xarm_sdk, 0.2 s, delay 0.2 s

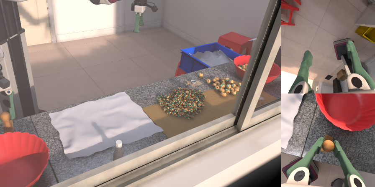R 288 -551 843, 34 -30 -89, -67 -75 0, 24. L 562 212 945, 0 0 -100, 0 -100 0, 100. Camera 845 -1125 1433, -15 82 -56, 97 23 8
right.set_servo_cartesian([288.0, -550.8, 842.7, -179.9, -27.1, -41.8])
right.set_gripper_position(207)
left.set_servo_cartesian([561.9, 211.7, 944.7, -179.9, 0.0, 0.0])
left.set_gripper_position(850)

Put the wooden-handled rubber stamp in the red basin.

right.set_servo_cartesian([309.0, -551.4, 905.5, -179.9, -27.1, -41.8])
right.set_gripper_position(157)
left.set_servo_cartesian([561.8, 212.1, 944.9, -180.0, 0.0, 0.0])
